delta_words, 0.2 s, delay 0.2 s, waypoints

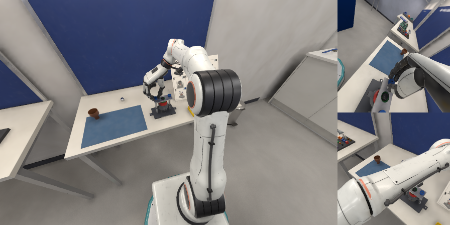R -86 441 571, 0 100 1, -96 0 -28, 15, tips 23 47 176, 34 83 178, 9 83 177, -14 61 80, -31 60 72. Camera 592, 0 72 70, 100 0 0

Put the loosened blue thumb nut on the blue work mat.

R left 1 down 2 near 1 tipnear 1 ccw 13 close 15t502526491i498487495m499490495r500500500l501500500
